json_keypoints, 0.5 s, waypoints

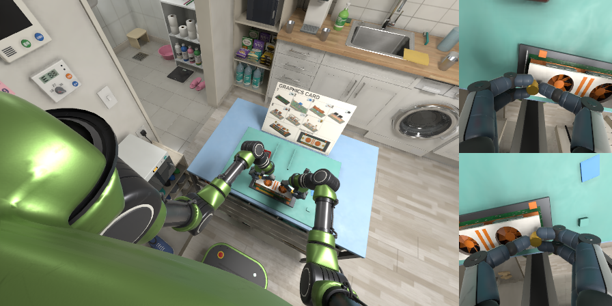R 519 -89 76, 0 -1 -100, -10 -99 1, 7, tips 0 -15 128, 12 10 130, -12 9 130. L 521 75 74, -1 1 -100, 10 -99 -1, 7, tips 0 12 128, 12 -12 129, -12 -13 130. Base. Camera 96 31 956, 47 24 -85, 46 -89 0
{"right": {"points": [518.4, -87.8, 195.9, 520.1, -75.9, 75.7, 517.3, -103.0, 76.1], "thumb": [0.0, -15.0, 127.9], "index": [11.5, 9.9, 130.0], "middle": [-11.5, 8.9, 129.7]}, "left": {"points": [522.2, 73.6, 194.4, 522.0, 61.5, 74.2, 519.2, 88.3, 74.6], "thumb": [0.0, 11.5, 128.0], "index": [11.5, -11.5, 129.2], "middle": [-11.5, -13.4, 130.0]}, "base": [0.0, 0.0, 0.000]}

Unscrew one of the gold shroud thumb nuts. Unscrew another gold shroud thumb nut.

{"right": {"points": [516.1, -88.8, 197.1, 509.4, -81.7, 77.1, 523.1, -96.3, 77.1], "thumb": [0.0, -7.5, 123.3], "index": [11.5, 2.1, 126.3], "middle": [-11.5, 3.2, 126.7]}, "left": {"points": [523.7, 75.9, 195.7, 531.3, 69.8, 75.7, 515.0, 81.4, 75.8], "thumb": [0.0, 3.1, 122.8], "index": [11.5, -5.7, 127.0], "middle": [-11.5, -5.4, 125.8]}, "base": [0.0, 0.2, 0.000]}
